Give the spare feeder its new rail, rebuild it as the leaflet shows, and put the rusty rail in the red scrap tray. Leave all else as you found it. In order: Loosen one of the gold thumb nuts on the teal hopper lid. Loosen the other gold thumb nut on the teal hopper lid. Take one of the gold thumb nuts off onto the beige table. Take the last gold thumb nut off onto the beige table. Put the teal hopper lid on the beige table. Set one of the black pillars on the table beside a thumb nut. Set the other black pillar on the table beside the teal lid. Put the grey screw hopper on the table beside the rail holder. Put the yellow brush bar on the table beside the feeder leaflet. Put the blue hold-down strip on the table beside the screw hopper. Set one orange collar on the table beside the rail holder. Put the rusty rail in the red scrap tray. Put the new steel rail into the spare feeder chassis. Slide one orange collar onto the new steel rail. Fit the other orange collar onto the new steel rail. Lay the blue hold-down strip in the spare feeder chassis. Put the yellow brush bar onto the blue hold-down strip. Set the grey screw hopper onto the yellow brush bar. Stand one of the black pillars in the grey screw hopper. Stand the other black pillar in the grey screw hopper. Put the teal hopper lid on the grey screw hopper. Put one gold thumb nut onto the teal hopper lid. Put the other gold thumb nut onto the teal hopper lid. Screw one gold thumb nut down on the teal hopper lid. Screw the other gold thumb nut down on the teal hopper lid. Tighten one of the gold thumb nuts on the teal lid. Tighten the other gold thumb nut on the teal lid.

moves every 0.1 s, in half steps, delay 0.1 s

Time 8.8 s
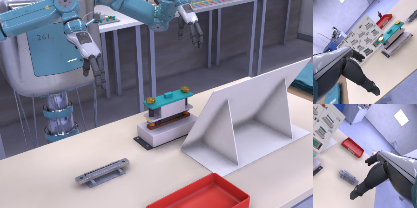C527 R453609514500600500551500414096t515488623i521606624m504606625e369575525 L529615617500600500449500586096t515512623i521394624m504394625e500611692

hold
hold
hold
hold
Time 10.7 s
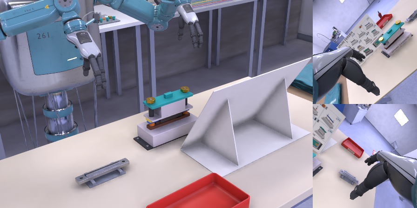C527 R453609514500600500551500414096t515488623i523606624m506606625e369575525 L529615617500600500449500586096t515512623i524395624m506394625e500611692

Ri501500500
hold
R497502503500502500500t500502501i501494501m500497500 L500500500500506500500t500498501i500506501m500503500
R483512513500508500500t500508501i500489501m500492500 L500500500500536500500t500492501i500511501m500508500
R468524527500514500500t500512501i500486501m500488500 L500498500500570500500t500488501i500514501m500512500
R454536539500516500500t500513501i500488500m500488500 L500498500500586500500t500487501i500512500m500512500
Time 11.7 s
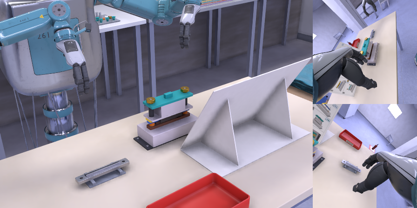C527 R438621527500600499538499407063t515504625i524581626m506584625e361584523 L525616613500600500535500594064t515496625i524419626m506416625e507603688

R445542545500508502500t500511500i500496500m500495500e475516498 L439514445500582500500t500489500i500505500m500505500e539462451
R452536539502508501500t500511500i500498500m500496500e480498495 L437514446498582500500t500489500m500504500e534480431
R461530533502506500500t500512500i499492499m500494499e486482493 L437514446499580502500t500488500i499509499m500506499e526504409
R476520520500504500500t500501500i500499500m500498500e493482496 L434514443500584502500t500499500i500501500m500502500e523508395
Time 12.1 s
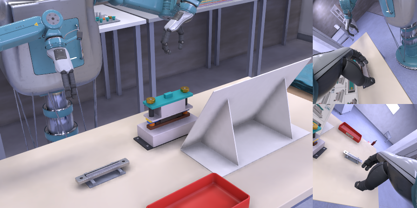C527 R427629535501600500532499405045t515516624i524576625m507577625e356584522 L511619602500600500582500557045t515484624i524425625m506423625e515599674

Rt500503500i500499500m500498500 L431514441500586500500t500497500i500501500m500502500e517496390
Rt500499500i500503500m500502500 L431514439498588500500t500501500i500496500m500498500e511488388
R500500500 L429514440498588500500i500498500e503482384
L429514440500584500500e497474385
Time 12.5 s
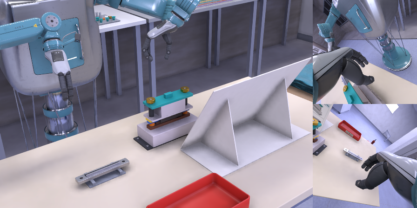C527 R426630536500600500532500405043t515517625i523576625m507576625e356583522 L496622589499600500600501495044t515483625i524424625m506424625e517597649

L426514438500578500500e489466385
L426516438500574500500e477464386
L426516438500572500500e465462387
L426516438498572500500e455458388
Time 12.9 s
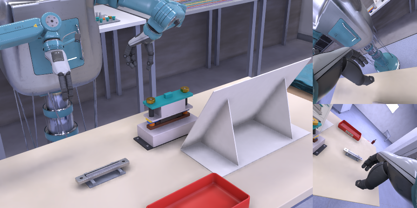C527 R426630536500600500532500405044t515517625i523576625m507576625e356583522 L480625575499600501581501442045t515483625i524424625m506423625e512589624

L426516436498572500500e443454389
L426514436498572500500e429452392
L426514438498572499500e417452401
L432514445498564499500e415454416
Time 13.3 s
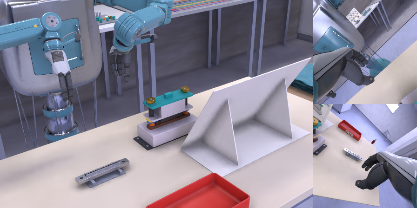C527 R426630536500600500532500405044t515517625i523576625m507576625e356583522 L465628562500600500540501408045t515483625i524424625m506423625e497579601

L443512453500556500500e417460434
L465506468500536500500e442476459
L486502487498514500500e478490485
hold
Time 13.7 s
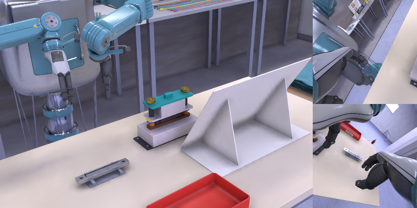C527 R426630536500600500532500405044t515517625i523576625m507576625e356583522 L456630555500600501513501401045t515483625i524424625m506423625e485574591

hold
hold
B502504501
B508513503
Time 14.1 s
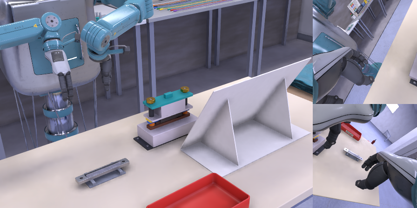C527 R427630536500600500532500405044t515517625i523576625m507576625e357583522 L457630555500600500513500401045t515483625i524424625m506423625e486573592

B515524505
B521534507
B526542508
B529548510
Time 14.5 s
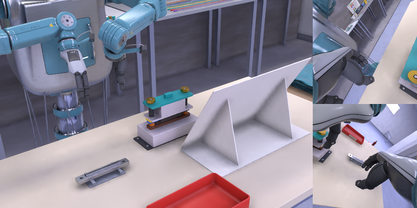C527 R445630537500600500534500406044t515517625i523576625m507576625e375583521 L475630556500600500515500401045t515483625i524424625m506423625e503573593

B531552511
B532553511
B530550510
B527545509
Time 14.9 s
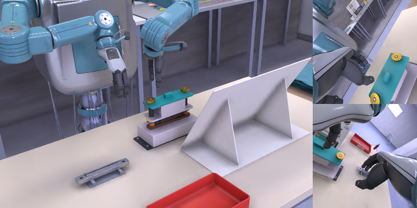C527 R476630539500600500537500407044t515517625i523576625m507576625e406583521 L505630559500600500519500402045t515483625i524424625m506423625e531573597

B523538508
B518529506
B512519504
B505508502
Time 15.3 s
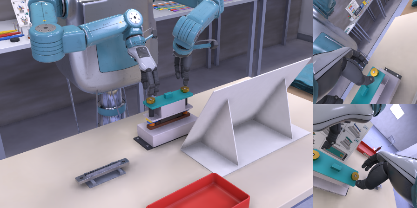C527 R494630540500600500539500408044t515517625i523576625m507576625e424583521 L523630561499600500520500402045t515483625i524424625m506423625e548573600

hold
hold
hold
hold
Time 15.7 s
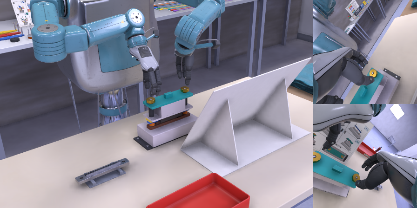C527 R493630540500600500539500408044t515517625i523576625m507576625e424583521 L522630561500600500520500402045t515483625i524424625m506423625e548573600

L502500500
hold
hold
hold
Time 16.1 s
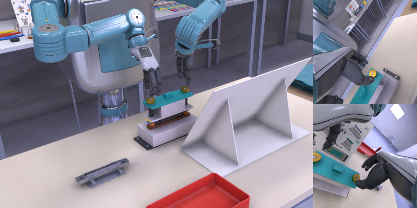C527 R494630540500600500539500408044t515517625i523576625m507576625e425583521 L522630561500600500521500402045t515483625i524424625m506423625e548573600

R500516500 L500516498e495498495
R498530500 L498530499e492496494
R496534499 L498534499
R498530499 L500530500
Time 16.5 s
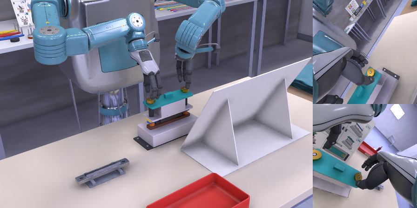C527 R493635540500600500539500408044t515517625i523576625m507576625e424586521 L522635561500600500520500402045t515483625i524424625m506423625e547574599

R500524500 L500524500
R500514500500502500500 L500516500
R500508500
L500502500
